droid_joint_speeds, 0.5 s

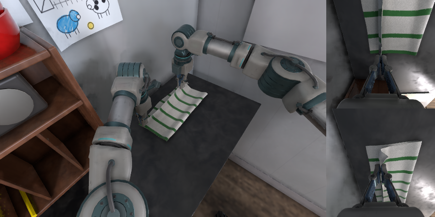R joints 114 23 -97 42 98 -93 -82, 713 -270 880, 4 1 -100, -98 -17 -4, 2. L joints 116 -6 -100 38 -75 91 -37, 664 -28 880, 4 0 -100, -98 -17 -4, 2. Torso joints 181. Camera 320 113 1358, 54 -37 -76, -64 -77 -8

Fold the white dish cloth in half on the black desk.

[-0.04, 0.01, 0.01, 0.03, -0.04, 0.12, 0.01, 0.80, -0.03, 0.00, -0.04, 0.00, -0.07, -0.11, 0.00, 0.80, 0.000]
